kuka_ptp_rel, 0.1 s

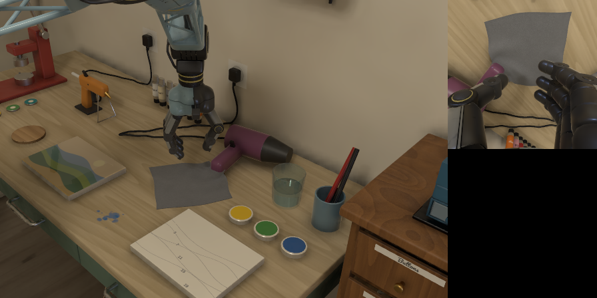R joints 35 71 51 91 112 -52 82, 784 -36 861, 1 -1 -100, -76 64 -1, 48, tips 0 -37 176, 30 35 178, 0 35 178, -30 35 178. Torso joints 631. Camera 40 -830 1534, 62 57 -53, 69 -73 2

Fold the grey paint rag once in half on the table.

PTP_REL {A1 0.31, A2 -0.21, A3 0.06, A4 1.48, A5 -1.27, A6 0.28, A7 -3.54}
GRIP(48.3)
